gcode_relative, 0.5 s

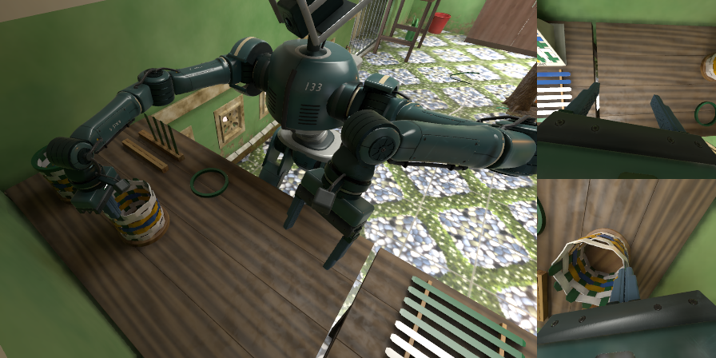R 633 -213 168, 0 0 -100, 83 55 0, 0. L 487 269 323, 38 -10 -92, -25 -97 0, 90. Base. Camera 718 337 732, -56 -39 -74, -59 81 2

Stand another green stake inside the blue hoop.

T1 G91 G1 X-2.7 Y-3.1 Z11.0 A0.0 B0.0 C0.0 S15.1
